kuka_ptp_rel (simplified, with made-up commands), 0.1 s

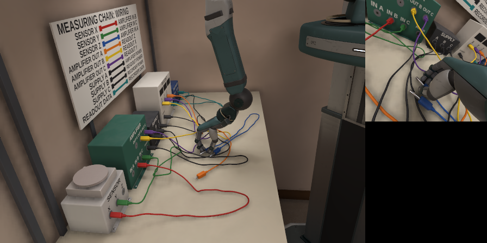R joints 47 81 115 -54 16, 354 -275 15, 15 9 -98, 51 -86 0, 11, tips 16 37 122, 23 63 124, 6 63 124. Torso joints 849. Base. Camera 751 503 567, -34 -83 -44, -91 41 -9

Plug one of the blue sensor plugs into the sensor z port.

PTP_REL {A1 0.28, A2 0.03, A3 0.18, A4 -0.20, A5 0.20}
GRIP(21.3)
SET_index({index_x -0.1, index_y -1.9, index_z -0.2})
